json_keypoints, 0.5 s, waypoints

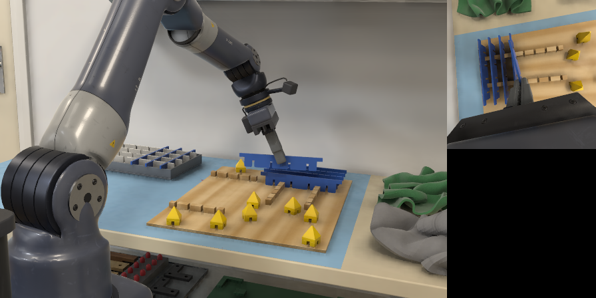R 590 -197 880, 6 -42 -91, -99 -16 1, 3. Base. Camera -534 -448 1171, 92 31 -23, 33 -94 2
{"arm": {"points": [582.6, -147.2, 988.9, 601.5, -195.5, 880.1, 578.7, -199.2, 880.2]}, "base": [0.0, 0.0, 0.000]}

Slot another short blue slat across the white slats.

{"arm": {"points": [588.8, 11.5, 988.7, 630.1, -19.0, 879.9, 615.4, -32.8, 880.0]}, "base": [-0.1, 0.1, 0.000]}
